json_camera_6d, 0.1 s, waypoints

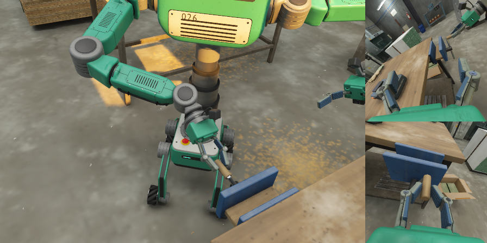R 101 118 792, 43 85 -29, -87 30 -39, 21. L 441 -31 796, -68 61 -41, -64 -22 73, 116. Camera 1463, 4 -74 -67
{"right": {"position": [0.101, 0.118, 0.792], "rotation": [0.244, -0.422, -0.873, -0.870, 0.304, -0.389], "gripper": 0.021}, "left": {"position": [0.441, -0.031, 0.796], "rotation": [-0.357, -0.760, -0.543, -0.641, -0.224, 0.734], "gripper": 0.116}}

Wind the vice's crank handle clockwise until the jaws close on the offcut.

{"right": {"position": [0.066, 0.173, 0.814], "rotation": [0.249, -0.419, -0.873, -0.872, 0.296, -0.390], "gripper": 0.018}, "left": {"position": [0.442, -0.031, 0.796], "rotation": [-0.357, -0.760, -0.543, -0.641, -0.223, 0.734], "gripper": 0.116}}
